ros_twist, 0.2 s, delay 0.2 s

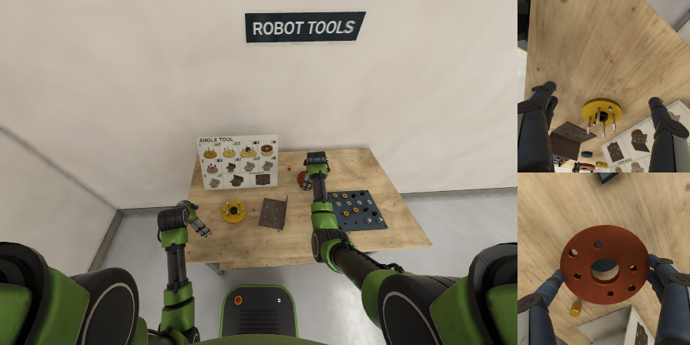R 676 -272 74, 0 0 -100, -93 37 0, 111, tips 0 -63 146, 12 65 147, -12 65 146. L 427 261 97, 13 -22 -97, 86 50 0, 126, tips 0 75 145, 12 -74 147, -12 -74 147. Base. Head 0 52. Camera 110 0 846, 62 0 -79, 0 -100 0

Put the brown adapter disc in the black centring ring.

right_twist: {linear: {x: -0.104, y: 0.153, z: 0.043}, angular: {x: 0.00, y: -0.01, z: -0.20}}
right_gripper: {position: 0.097}
right_thumb: {thumb_x: 0.000, thumb_y: 0.000, thumb_z: 0.000}
right_index: {index_x: 0.000, index_y: 0.000, index_z: 0.000}
right_middle: {middle_x: 0.000, middle_y: 0.000, middle_z: 0.000}
left_twist: {linear: {x: 0.000, y: 0.000, z: 0.000}, angular: {x: 0.00, y: 0.00, z: 0.00}}
left_gripper: {position: 0.126}
left_thumb: {thumb_x: 0.000, thumb_y: 0.000, thumb_z: 0.000}
left_index: {index_x: 0.000, index_y: 0.000, index_z: 0.000}
left_middle: {middle_x: 0.000, middle_y: 0.000, middle_z: 0.000}
cmd_vel: {linear: {x: 0.000, y: 0.000}, angular: {z: 0.00}}
head: {pan: 0.00, tilt: 0.00}
